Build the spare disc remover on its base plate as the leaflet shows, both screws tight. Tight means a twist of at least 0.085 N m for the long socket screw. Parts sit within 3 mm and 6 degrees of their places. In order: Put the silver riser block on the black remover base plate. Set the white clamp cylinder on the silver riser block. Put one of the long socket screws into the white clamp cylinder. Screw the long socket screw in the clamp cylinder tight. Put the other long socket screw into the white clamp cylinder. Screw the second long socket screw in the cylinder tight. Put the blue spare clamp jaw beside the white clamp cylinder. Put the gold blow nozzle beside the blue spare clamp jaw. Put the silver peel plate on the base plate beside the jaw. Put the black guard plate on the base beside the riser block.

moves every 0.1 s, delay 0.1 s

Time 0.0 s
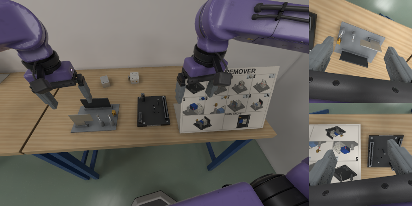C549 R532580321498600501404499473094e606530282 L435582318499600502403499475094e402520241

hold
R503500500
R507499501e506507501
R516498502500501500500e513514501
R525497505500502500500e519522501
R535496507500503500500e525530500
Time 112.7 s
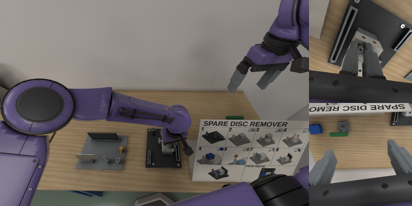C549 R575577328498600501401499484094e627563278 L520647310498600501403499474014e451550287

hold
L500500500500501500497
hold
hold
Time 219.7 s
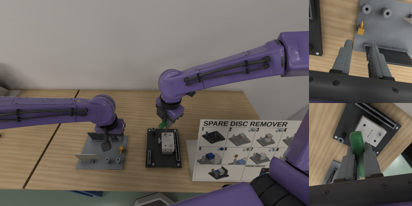C549 R515620323501600501563500422017e585527297 L461635311500600502400500502032e399543268

R501502499500510500500
R501502499500511500500
R500502499500511500500
R501502501499511500500
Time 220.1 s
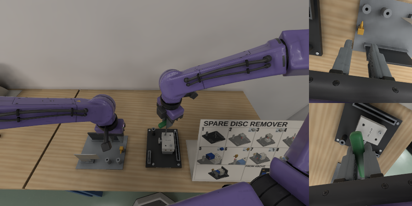C549 R515620322500600501553501415017e585525296 L461635311500600502400500502032e399543268

R499502501499510499500
R500502501499510500500
R500502500500510500500
R500501500500511500500
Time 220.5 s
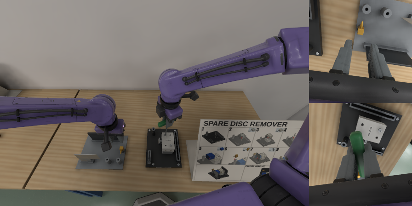C549 R515620322501600500543500410017e583524295 L461635311500600502400500502032e399543268

R501501500500511500500
R501502500500511500500
R500502500500511500500
R500502500500511500500
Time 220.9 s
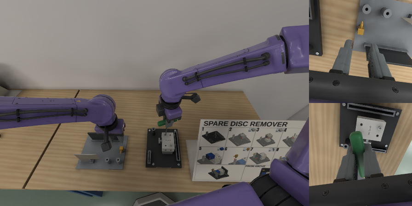C549 R516620322500600500531500405017e582522294 L461635311500600502400500502032e399543268

R500501499500510500500
R500502499500510500500
R501502499500510500500
R501502499500511500500
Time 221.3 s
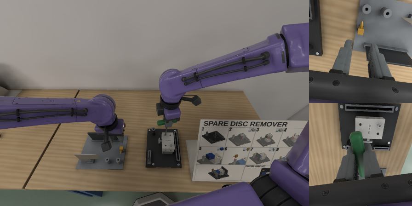C549 R515620322500600500519500402017e580521293 L461635311500600502400500502032e399543268

R501501499500511500500
R499502501499511499500
R499502501499510499500
R499502501499510499500
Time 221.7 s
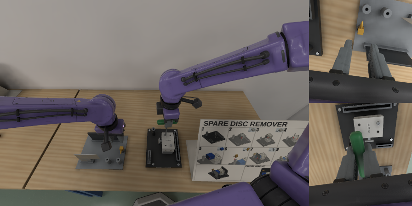C549 R515620322501600499507499400017e578519292 L461635311500600502400500502032e399543268

R500502500500510500500
R500502500500511500500
R500501500500511500500
R500501500500511500500
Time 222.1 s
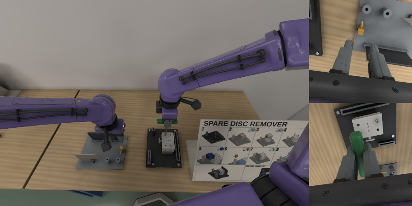C549 R515620322501600499495499400017e576518290 L461635311500600502400500502032e399543268

R500502500500511500500
R500502500500510500500
R500501500500510500500
R501501500500510500500
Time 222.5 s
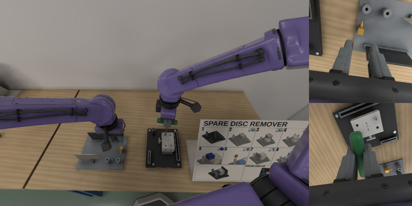C549 R515620322501600499483500401017e575517289 L461635311500600502400500502032e399543268

R501502500500511500500
R501502500500511500500
R501501500500511500500
R500501500500510500500
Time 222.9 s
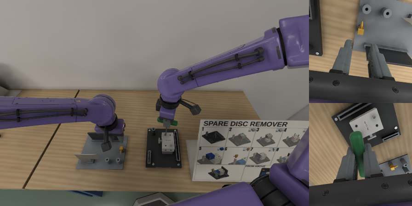C549 R515620322500600499471499404017e573516288 L461635311500600502400500502032e399543268

R500502500500510500500
R500502500500510500500
R500502500500511500500
R500501500500511500500
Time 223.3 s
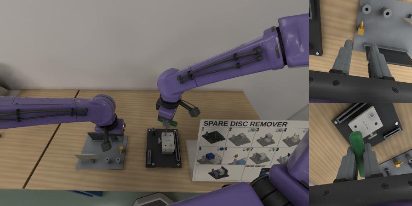C549 R515620322500600499459499409017e571515286 L461635311500600502400500502032e399543268

R500501500500511500500
R500501500500510500500
R500502500500510500500
R501502500500510500500
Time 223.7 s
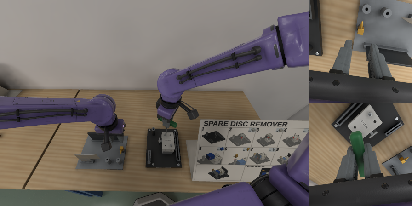C549 R515620322500600499449499414017e570514285 L461635311500600502400500502032e399543268

R501502500500511500500
R501501500500511500500
R499501500500511499500
R499502500500511499500
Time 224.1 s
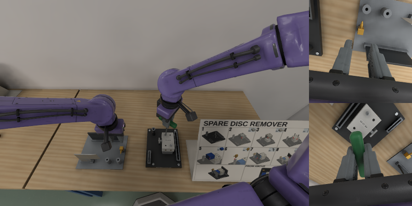C549 R515620322499600499438499421017e568513283 L461635311500600502400500502032e399543268

R499502500500510499500
R500501500500510500500
R500501500500510500500
R500502500500511500500
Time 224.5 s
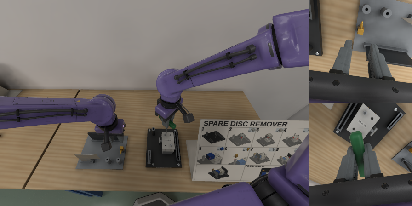C549 R515620322500600499429500429017e566512282 L461635311500600502400500502032e399543268

R500502500500511500500
R500502500500511500500
R500501500500510500500
R500501500500510500500
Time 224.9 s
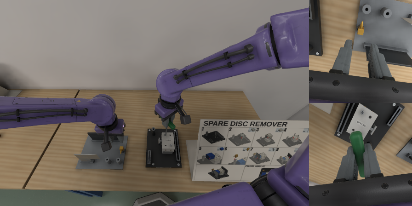C549 R515620322500600499421500438017e564511281 L461635311500600502400500502032e399543268

R500502500500510500500
R500502500500511500500
R500501500500511500500
R500501499500511500500
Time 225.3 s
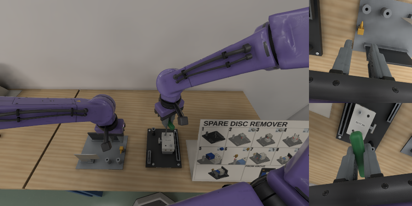C549 R515620322500600499414499449017e562511280 L461635311500600502400500502032e399543268

R500502500500510500500
R500502500500510500500
R501502500500510500500
R501501500500511500500
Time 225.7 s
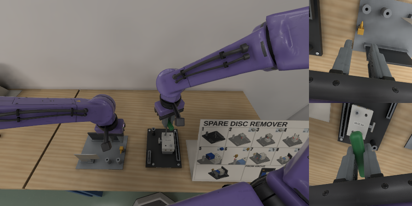C549 R514620321499600499409499459017e560510278 L461635311500600502400500502032e399543268

R501501501499511500500
R501502501499511500500
R500502500500510500500
R500502500500510500500
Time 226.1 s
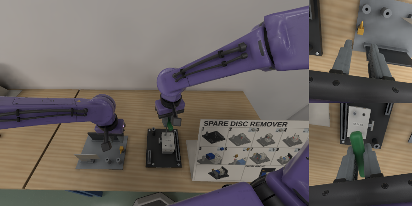C549 R515620322499600499404499471017e559510277 L461635311500600502400500502032e399543268

R500501500500510500500
R500501499500511500500
R500502499500511500500
R500502499500511500500
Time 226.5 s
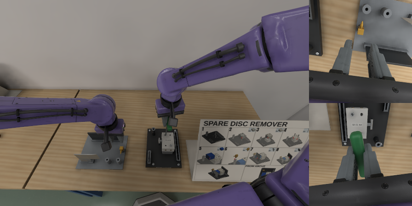C549 R514620321499600499401499483017e557509276 L461635311500600502400500502032e399543268

R500502499500510500500
R500501499500510500500
R501501501499510500500
R501502501499511500500
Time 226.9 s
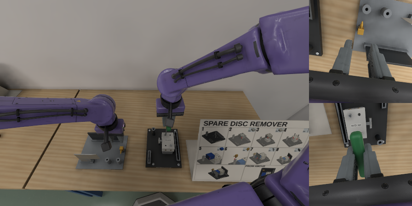C549 R514620321499600500400498495017e555509274 L461635311500600502400500502032e399543268

R499502501499511499500
R499501500500511499500
R499501500500510499500
R500501500500510500500
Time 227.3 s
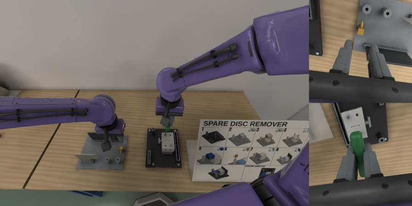C549 R514620322499600499400499506017e553509274 L461635311500600502400500502032e399543268

R500502500500510500500
R500502500500511500500
R500502500500511500500
R500502499500509500500
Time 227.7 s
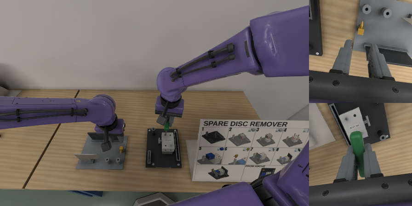C549 R514620322499600499402499518017e552509273 L461635311500600502400500502032e399543268

hold
hold
hold
R500500501
R500498501
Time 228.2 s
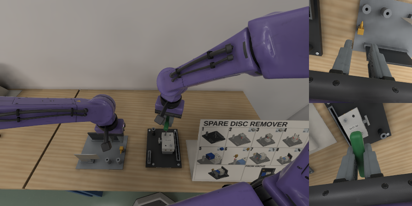C549 R514620322499600499403499524017e551509272 L461635311500600502400500502032e399543268

R500497501
R500496500
R500496499
R500497499
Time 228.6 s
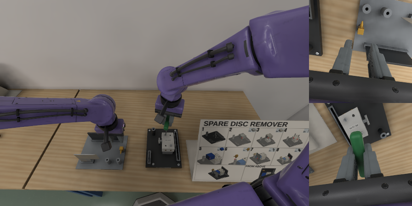C549 R514620322499600499403499524017e551508271 L461635311500600502400500502032e399543268

hold
hold
R500499500500497500500
R500499500500482500500
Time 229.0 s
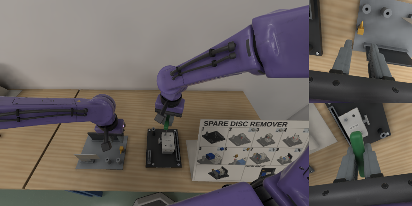C549 R514619322499600499403499523017e551508271 L461635311500600502400500502032e399543268

R500500500500464500500
R500500500500451500500
R501500500500446500500
R501500500500445500500
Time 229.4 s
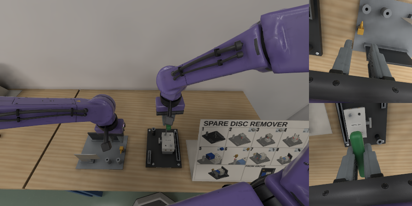C549 R514619322499600499403499476017e558509276 L461635311500600502400500502032e399543268

R501500500500445500500
R500500500500445500500
R500499499501445500500e530512520
R500500499501445500500
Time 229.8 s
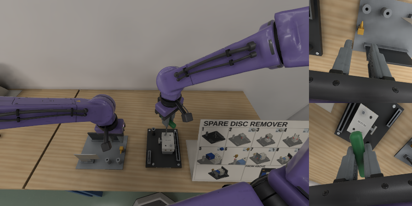C549 R515619322500600499438499422017e567512282 L461635311500600502400500502032e399543268

R500500500500445500500
R501500501500445500500
R500500501500445500500
R499500501500445500500
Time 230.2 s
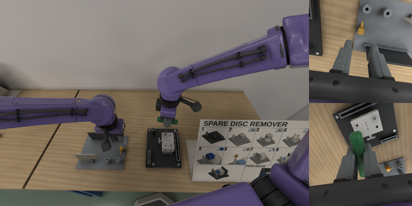C549 R515619322501600499498499400017e576517289 L461635311500600502400500502032e399543268

R499500501500445500500
R499500501500445500500
R499500500500448500500e523522517
R500500499501463500500
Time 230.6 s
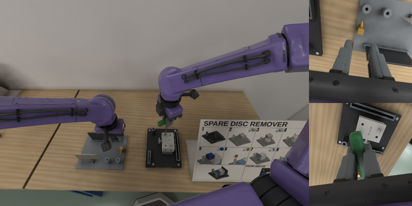C549 R515619323501600500559499419017e583524295 L461635311500600502400500502032e399543268

R500500499501480500500
hold
hold
hold
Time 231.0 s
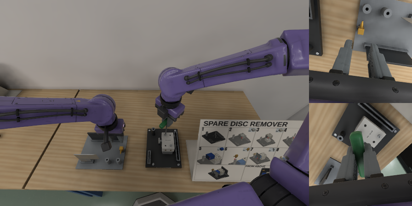C549 R515619323501600501572500431017e586526297 L461635311500600502400500502032e399543268

hold
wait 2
R500499499
hold
hold
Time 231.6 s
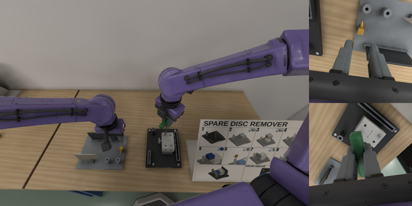C549 R515619323501600501572500431017e586526296 L461635311500600502400500502032e399543268

R501500499
hold
hold
hold
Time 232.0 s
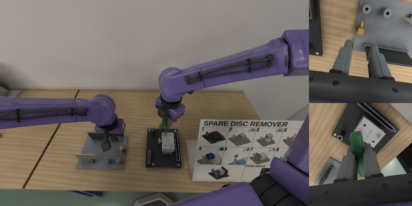C549 R515619322501600501572500431017e586526296 L461635311500600502400500502032e399543268

hold
hold
hold
hold
R499500500
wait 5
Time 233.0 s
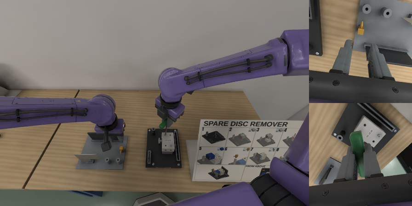C549 R515619322501600501572500431017e586526296 L461635311500600502400500502032e399543268

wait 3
R500501500
R500502500
R500503500
R500503500
hold
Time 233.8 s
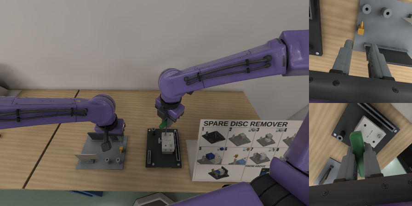C549 R515620322501600501572500431017e585526297 L461635311500600502400500502032e399543268

R500502500
R500502500
R500503500
R500503500
hold
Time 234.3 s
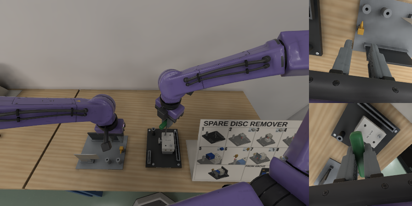C549 R515620323501600501572500431017e585527297 L461635311500600502400500502032e399543268

R500502501499500500500
hold
hold
hold
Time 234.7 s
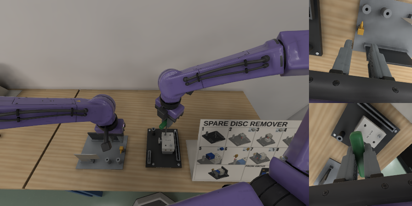C549 R515620323501600500572499431017e585527298 L461635311500600502400500502032e399543268

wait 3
R500499501
R500498500
R500496500
R500495499
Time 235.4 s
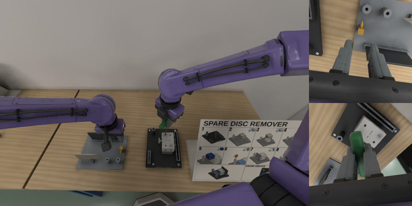C549 R515620323501600500572499431017e585527297 L461635311500600502400500502032e399543268

hold
hold
R500499500
hold
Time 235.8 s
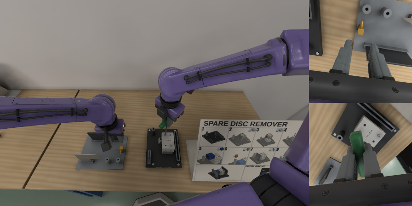C549 R515619322501600500572499431017e585526297 L461635311500600502400500502032e399543268

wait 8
R500500501
hold
hold
hold
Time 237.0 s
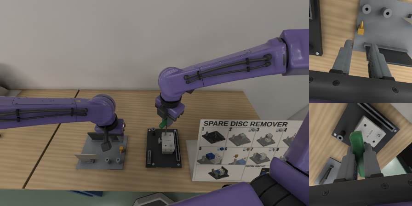C549 R515619323501600500572499431017e585526297 L461635311500600502400500502032e399543268

R499499500
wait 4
R501500500
hold
R501500499
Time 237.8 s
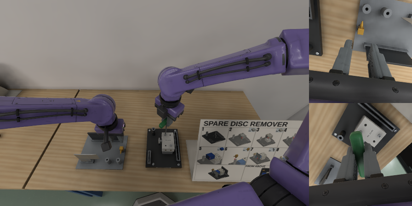C549 R515619323501600500572499431017e585526297 L461635311500600502400500502032e399543268

R501500499
hold
hold
hold
hold
